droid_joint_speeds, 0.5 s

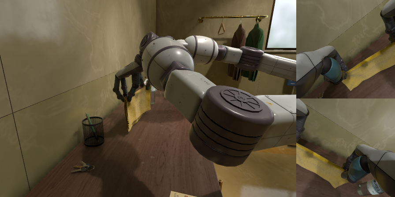R joints 141 -17 -88 47 -99 64 -147, 840 430 167, 4 2 -100, 81 58 4, 0, tips 22 42 154, 32 61 155, 7 61 153. L joints -27 98 82 104 66 -85 55, 708 607 165, 3 2 -100, -81 -58 -4, 0, tips 13 -49 151, 26 -65 155, 5 -71 154. Torso joints 279. Camera 22 978 387, 79 -55 -28, -57 -82 0

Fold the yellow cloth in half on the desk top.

[-0.02, 0.10, -0.04, 0.23, -0.05, -0.02, 0.14, 1.00, 0.000, 0.000, 0.000, 0.000, 0.000, 0.000, 0.000, 0.000, 0.000, -0.01, -0.06, -0.03, 0.12, -0.03, 0.01, 0.07, 1.00, 0.000, 0.000, 0.000, 0.000, 0.000, 0.000, 0.000, 0.000, 0.000, 0.000]
